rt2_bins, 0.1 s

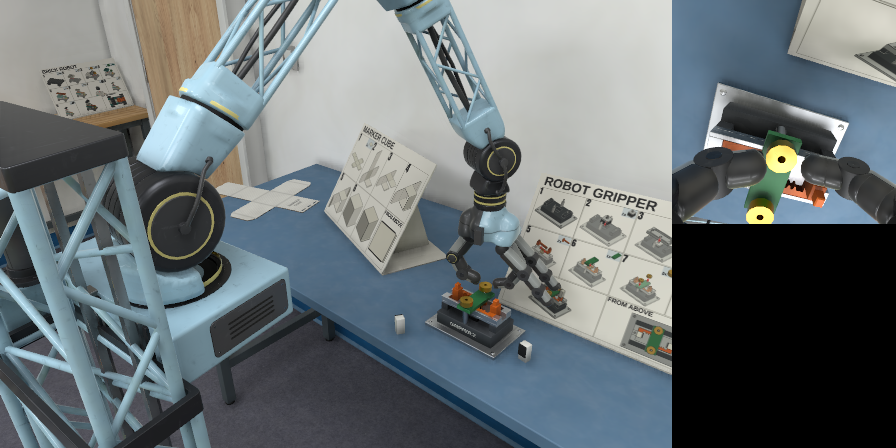R 606 -234 97, 0 -3 -100, 13 -99 3, 25, tips 0 -25 158, 30 125 157, 0 23 160, -30 125 156. Base. Camera -289 -628 717, 67 60 -44, 64 -77 -6

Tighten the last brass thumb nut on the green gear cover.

0 128 128 127 128 127 142 213 128 128 128 128 128 128 128 128 128 128 128 128 128 128 128
